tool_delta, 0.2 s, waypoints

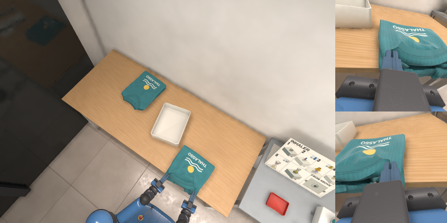R 182 1532 55, 44 21 87, 89 0 -45, 4. L -13 1529 176, 67 22 71, 73 0 -69, 3. Base. Camera 2388, 0 91 42, 100 0 0

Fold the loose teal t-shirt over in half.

R495499497500500500496 L495501497500500500497 B501500500
